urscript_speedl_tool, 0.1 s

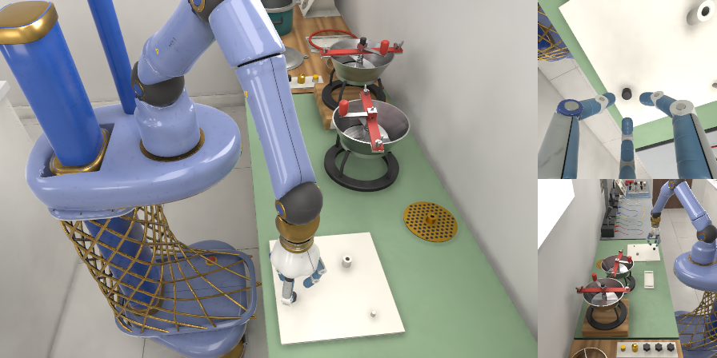R 45 690 395, 1 100 -1, 67 -1 -74, 40, tips 0 -28 146, 24 14 146, -25 14 146. Base. Camera 755, 0 70 71, 100 1 0

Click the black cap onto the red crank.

speedl(in_tool([0.005, -0.007, 0.073, 0.00, 0.00, 0.00]), a=5)
rq_move(192)
set_thumb([0.000, 0.042, 0.003])
set_index([-0.040, -0.020, 0.000])
set_middle([0.038, -0.027, 0.003])
set_base([0.000, 0.000, 0.00])
